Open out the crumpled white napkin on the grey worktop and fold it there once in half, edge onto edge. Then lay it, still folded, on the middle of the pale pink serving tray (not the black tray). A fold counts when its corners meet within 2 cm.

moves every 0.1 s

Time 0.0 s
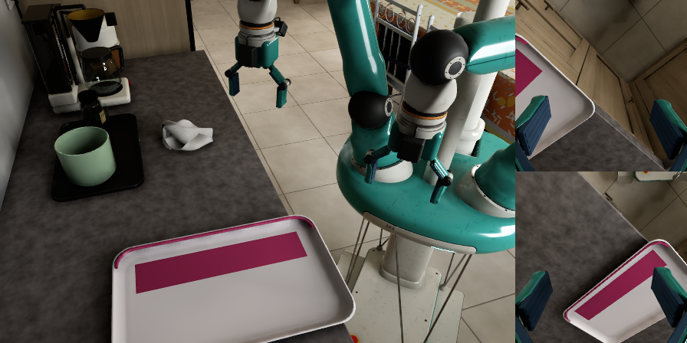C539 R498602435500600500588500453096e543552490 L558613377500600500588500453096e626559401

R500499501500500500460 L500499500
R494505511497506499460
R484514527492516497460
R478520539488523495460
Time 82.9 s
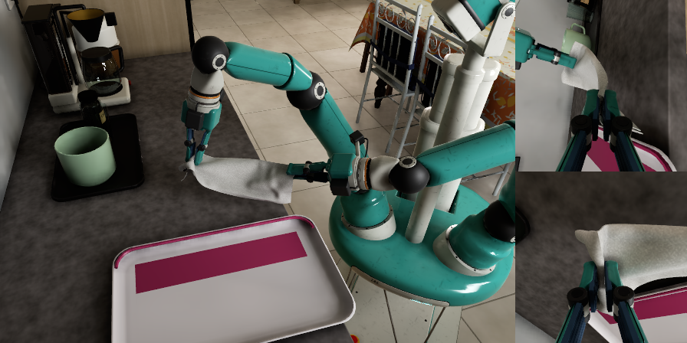C539 R462635429476597490594521474007e527615470 L518637418411527536534592516003e639608408

R499494452494492510500 L501493470497488498500
R500496450494491509500 L502495467497489498500
R501497449494491509500 L502496465497490498500
R501498447494491509500 L502497464497491498500
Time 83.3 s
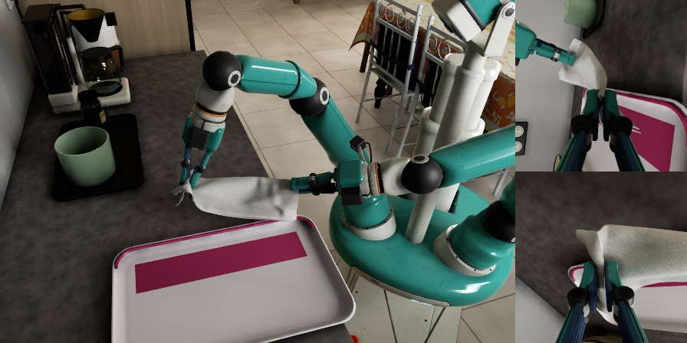C539 R462634407465591478594532484007e528616463 L518635403407531521534592518003e642608407

R502499448493491509500 L502498465497492498500
R502500449493491509500 L502499465498492497500
R502501450493491508500 L501500465498492497500
R502502450493491508500 L500502465497492497500
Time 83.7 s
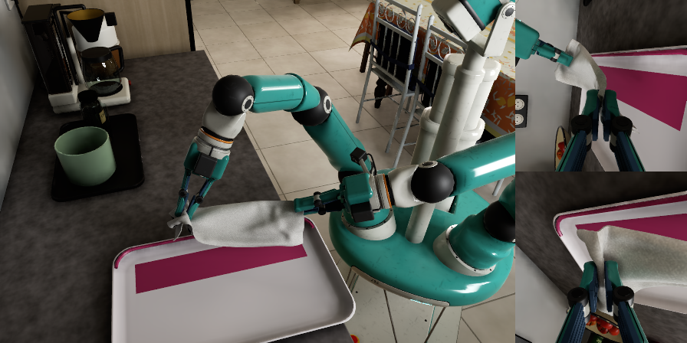C539 R463634384458584465590542493006e528617456 L519635388407535509536591518003e642609404

R502504450492491508500 L500503466497492498500
R503504450492491509490 L501503467498492498500
R503504451493492508500 L501504467498492497500
R503506455493493507500 L500505469498493497500
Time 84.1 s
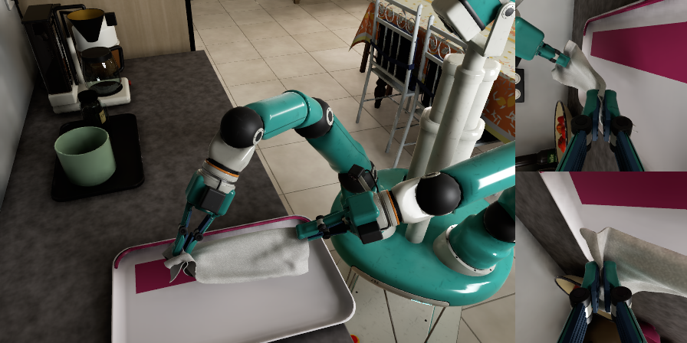C539 R465636365455575453586551499003e528620447 L519637375408538498537591519003e640610401

R501508460493494507500 L499507472498493498500
R502508465494494507500 L499507476499494498500
R502507470495494506500 L500507479499495498500
R501504482 L500504487499497499500
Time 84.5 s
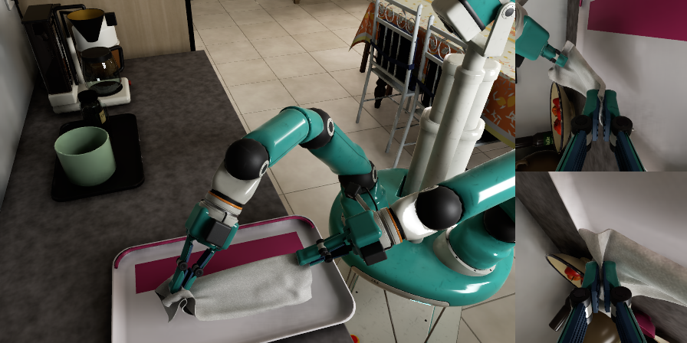C539 R466641348453566442581559502003e528624441 L519641362409541489538590521003e637612398

R500501495 L500501497
hold
hold
hold
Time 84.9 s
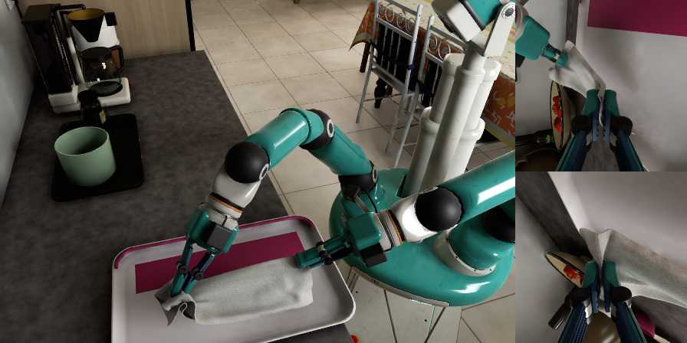C539 R466641348453566441581559502003e528624441 L519641362410541489538590521003e637612398

hold
hold
hold
R500507504504502501500 L500506504499501498500
R499516507507503501500 L499514509498501496500
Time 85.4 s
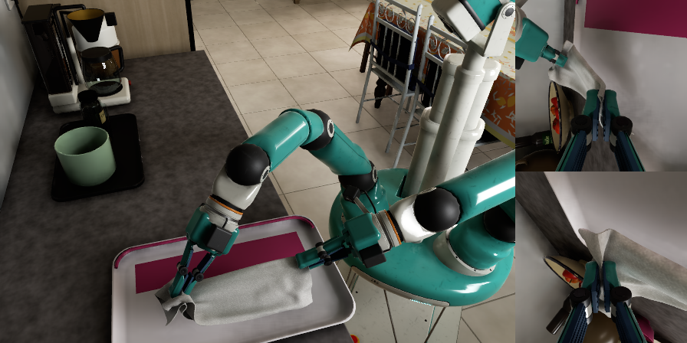C539 R466643349451568445580560503003e528624441 L518643363410543489540589520003e637612398

R498518510509504500500 L498517512498501496500
R497517513509505500500 L497516514498501496500
R498515514509504500500 L498516515498502495500
R497514515510504501500 L497514516497502495500
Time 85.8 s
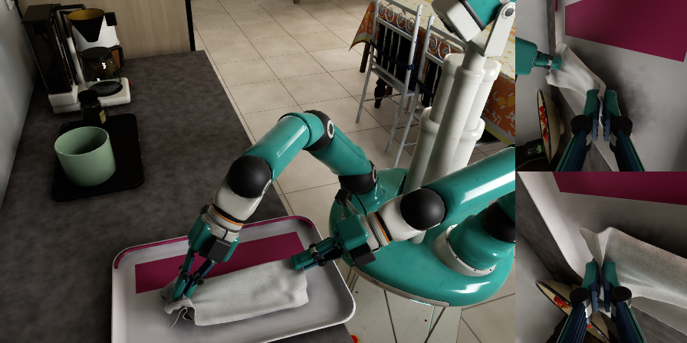C539 R464651354448574457580559506003e528624440 L517651369413548489546587516003e635612399

R497513515510504500500 L497513516497502495500
R498512515509504500500 L497511516498501496500
R498509513509505501500 L498508515498502496500
R498505511509504501500 L498506512498502496500
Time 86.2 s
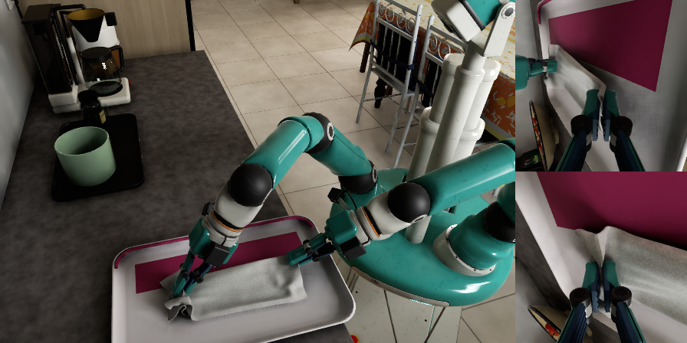C539 R463656359446578470580559508003e528625439 L516655375416553490551585512003e633612401

R499502506506502500500 L499503506499501497500
hold
hold
L501498501
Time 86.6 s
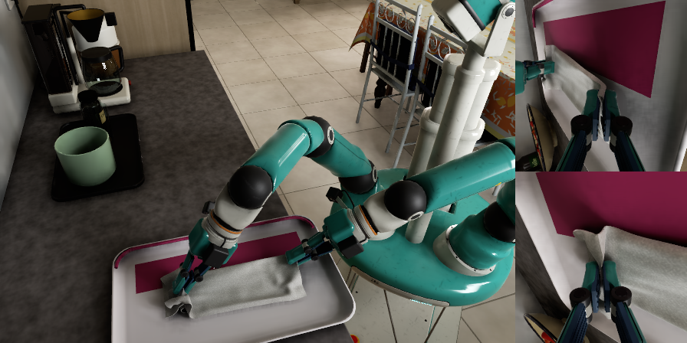C539 R463657361445580475581558510003e528626437 L515656376417555490554584511003e632612402

R500499500500500500521
hold
R500497500
hold
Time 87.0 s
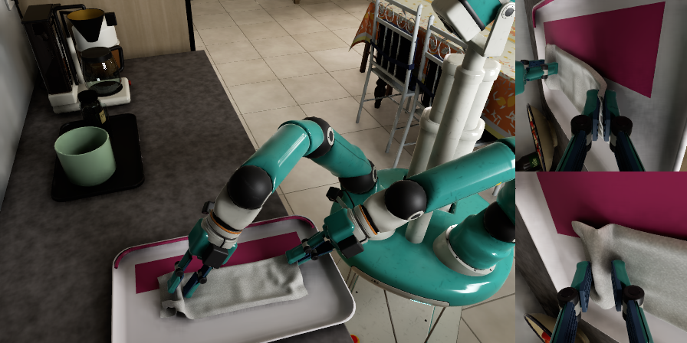C539 R463656361445580475581558510024e528627437 L516656377417555490554584511003e632612402

R501495501
R504490502
R507483503
R510476505
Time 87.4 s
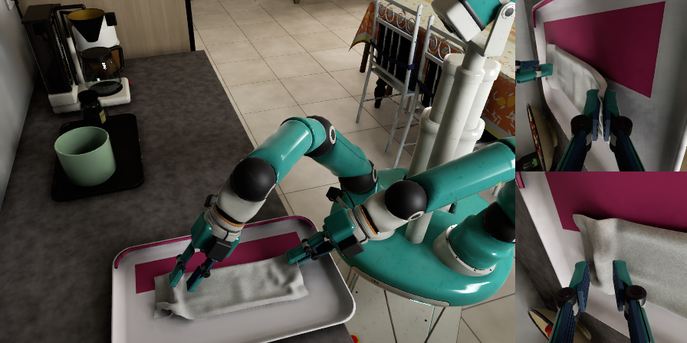C539 R464653361445580475581558510024e529626437 L516656377417555490554584511003e632612402

R511471505
R511470505
R510473504
R505484503
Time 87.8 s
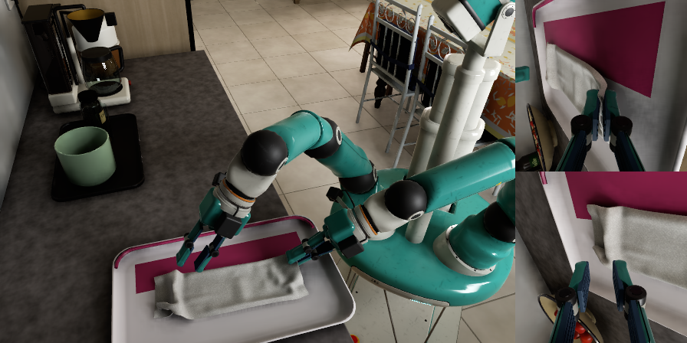C539 R469640363445580475581558510024e532626435 L516656377417555490554584511003e632612402

R502494501
hold
hold
R500498501500500500536 L500499501500500500514
L500498501
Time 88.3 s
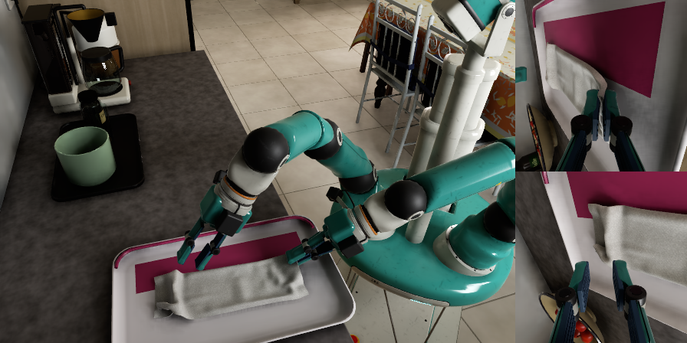C539 R469640364445580475581558510025e532626434 L516656377417555490554584511003e632612402

hold
hold
hold
hold
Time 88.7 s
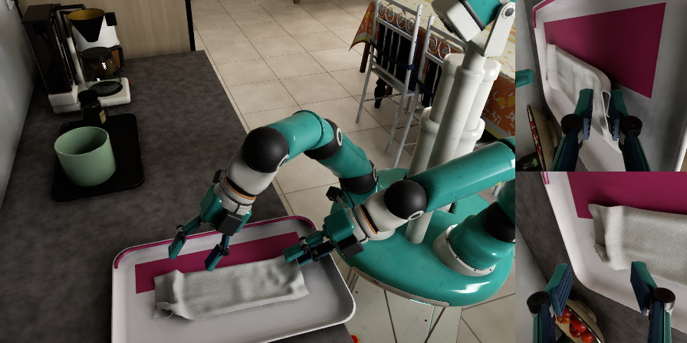C539 R469640364445580475581558510060e532626434 L515656377417555490554584511017e632612402

hold
L500498500
R501498502 L501497500
R504493509498501497500 L506496501
R508486516495502495500 L512493502
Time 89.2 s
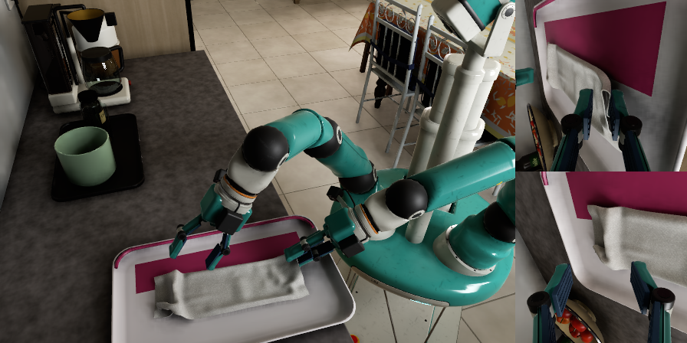C539 R470639365447581474582557509060e532625436 L516656377417555490554584511017e633612402

R511483520494502494500 L517489503
R511484521495501494500 L520486503
R510484520496501493500 L523482503500503499500
R510484520495502493500 L524477503500505498500
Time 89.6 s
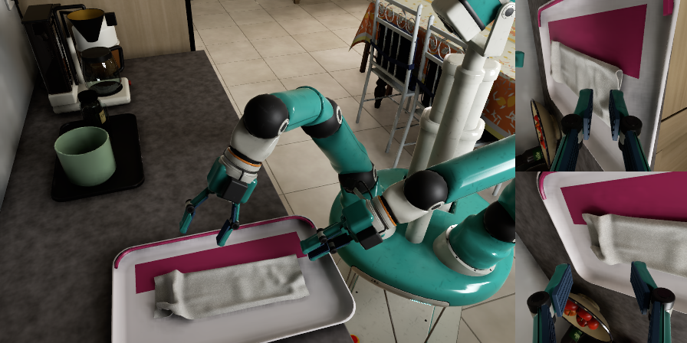C539 R474632374453583469587550503060e533619446 L525650378417555491554583510017e641609404

R511484520495502494500 L526471502500507497500
R511484520495502494500 L526468503500509497500
R510484520495501493500 L524467502500510498500
R509486518496501494500 L520471502500509498500
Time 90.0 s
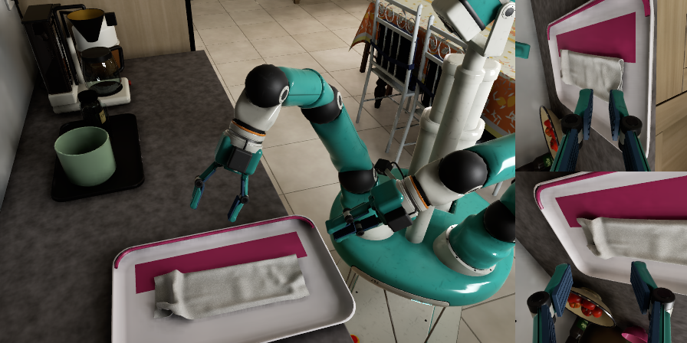C539 R478627381459584464590543497060e534614455 L535639379418558500557582504017e650607405

R506491512498501496500 L512481502
L504493500500502499500
hold
R499500500500500500500
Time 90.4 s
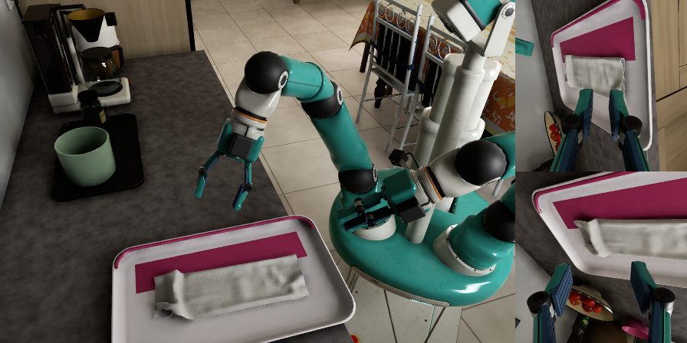C539 R480624385463585462592538495060e534614457 L539633379419559505559581500017e651607405

hold
hold
hold
hold
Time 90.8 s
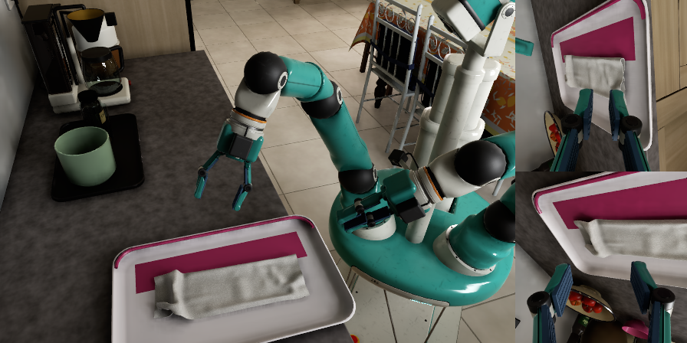C539 R480624385463585462592538495060e534614457 L539633379419559505559581500017e651607405

hold
hold
hold
hold
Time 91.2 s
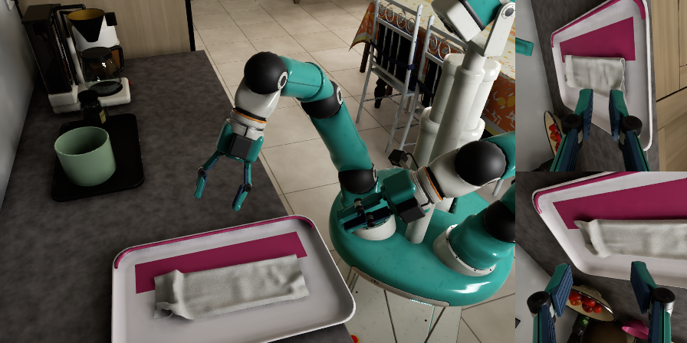C539 R480624385463585462592538495060e534614457 L539633379419559505559581500017e651607405

hold
hold
hold
hold
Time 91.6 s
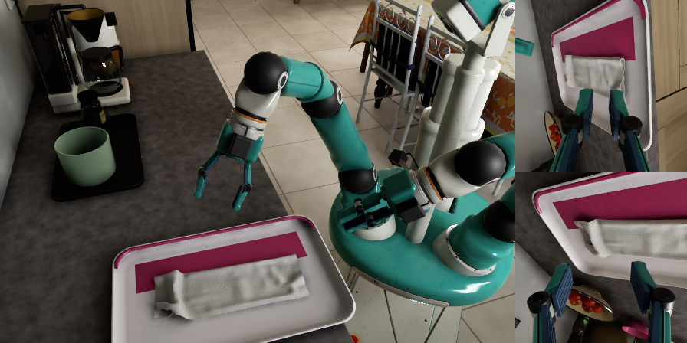C539 R480624385463585462592538495060e534614457 L539633379419559505559581500017e651607405

done
